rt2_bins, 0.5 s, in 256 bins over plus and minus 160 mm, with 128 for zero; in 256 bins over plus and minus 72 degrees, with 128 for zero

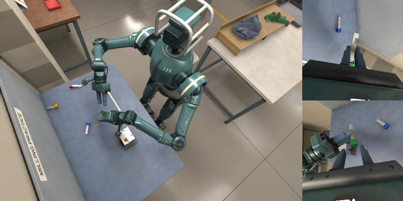R 497 -37 254, 38 58 -72, 32 -81 -49, 40. L 553 24 201, 58 -59 -55, 45 -33 83, 13. Base. Camera 568 388 1092, -33 -30 -90, -79 61 9

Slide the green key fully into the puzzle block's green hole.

0 142 147 101 129 129 128 161 128 128 128 128 128 128 254 128 128 128
